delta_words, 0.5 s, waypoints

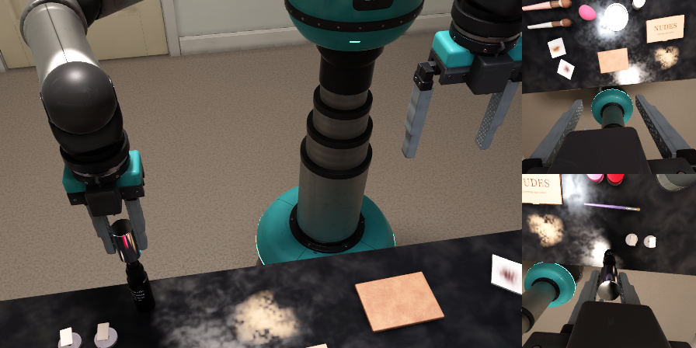R -178 532 404, 0 100 0, -99 0 -16, 28. L 214 406 451, 0 100 0, -99 0 -16, 80. Camera 691, -1 71 70, 100 1 0

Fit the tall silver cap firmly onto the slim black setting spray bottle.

R down 29 close 28 L right 0
